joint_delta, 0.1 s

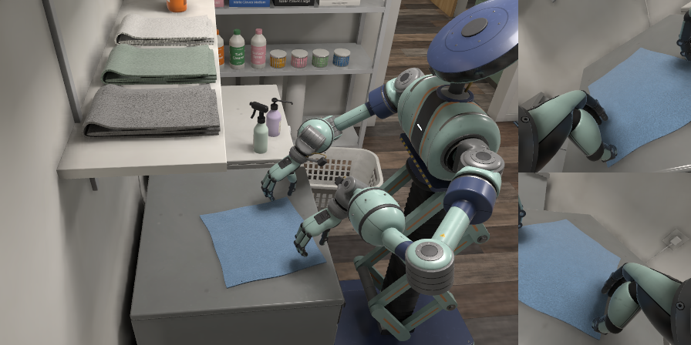R joints 45 21 -51 116 25 -98 47, 513 -36 52, -2 -1 -100, 97 23 -2, 47, tips 15 16 124, 21 77 125, 4 79 125, -13 79 122. L joints 84 53 -98 135 41 -88 99, 453 188 53, -2 -1 -100, -97 -23 2, 48, tips 15 -16 124, 21 -78 125, 4 -78 126, -12 -79 121. Torso joints 389. Camera 721 1072 1036, -9 -78 -62, -99 10 2

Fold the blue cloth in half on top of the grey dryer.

R499500500499499501500501t500499500i500501501m500499501r500500500 L498499499498497501500501t499500500i500500500m500500500r500500500
